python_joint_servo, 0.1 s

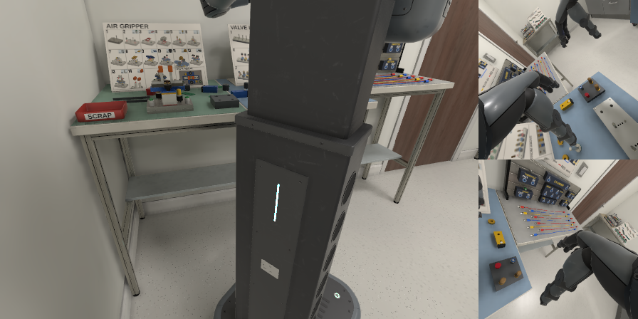R joints 86 39 -69 86 -121 78 -114, 606 33 1085, 0 0 -100, 100 0 0, 96, tips 17 -13 122, 29 106 123, 6 107 125, -18 107 121. L joints 27 71 -15 120 77 -71 6, 559 253 1087, -1 0 -100, -80 60 1, 96, tips 17 13 122, 29 -106 123, 6 -107 125, -18 -107 121. Torso joints 710. Base. Camera -501 -169 1104, 69 54 -48, 62 -78 1
right.servo_j([1.499, 0.686, -1.197, 1.500, -2.112, 1.362, -1.987])
right.gripper.move(0.096)
right.move_thumb(0.017, -0.013, 0.122)
right.move_index(0.029, 0.106, 0.123)
right.move_middle(0.006, 0.107, 0.125)
right.move_ring(-0.018, 0.107, 0.121)
left.servo_j([0.463, 1.234, -0.268, 2.088, 1.350, -1.233, 0.111])
left.gripper.move(0.096)
left.move_thumb(0.017, 0.013, 0.122)
left.move_index(0.029, -0.106, 0.123)
left.move_middle(0.006, -0.107, 0.125)
left.move_ring(-0.018, -0.107, 0.121)
torso.move(0.710)
base.move(0.000, 0.000, 0.000)

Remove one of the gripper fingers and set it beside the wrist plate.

right.servo_j([1.500, 0.685, -1.196, 1.500, -2.112, 1.364, -1.986])
left.servo_j([0.460, 1.236, -0.264, 2.089, 1.353, -1.232, 0.110])
base.move(0.000, 0.000, 0.092)
